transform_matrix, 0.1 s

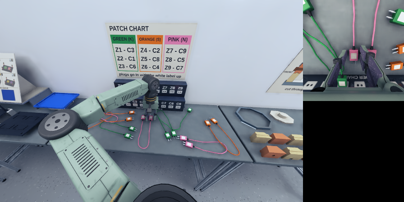R 659 162 874, 0 0 -100, -22 98 0, 36. Base. Camera 238 26 1359, 75 23 -62, 30 -95 0
matrix: -0.976 -0.216 -0.004 0.659 -0.216 0.976 -0.004 0.162 0.005 -0.003 -1.000 0.874; gripper: 0.036
base: 0.000 0.000 0.000

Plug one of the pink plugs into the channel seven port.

matrix: -0.977 -0.215 -0.003 0.659 -0.215 0.977 -0.007 0.162 0.004 -0.006 -1.000 0.869
